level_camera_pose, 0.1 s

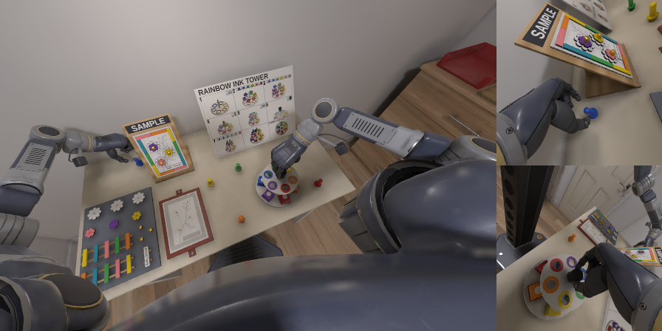R 122 521 272, -2 100 -3, -83 -3 -56, 12, tips 7 27 124, 18 64 125, 7 45 69, -10 42 62, -22 41 56. L -491 585 382, 4 100 4, -72 5 -70, 25, tips 16 -19 125, 15 -74 125, 6 -43 74, -10 -40 66, -22 -39 60. Base. Head -15 60. Camera 657, 0 87 50, 100 0 0
R531630318498600497417497444012t500500500i500500500m500500500r500500500l500500500 L377646346504600504428505430025t500500500i500500500m500500500r500500500l500500500 B500500500 E500500

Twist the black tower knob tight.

R531630318498600497417497444000t509507498i498494498m500500499 Lt500501500
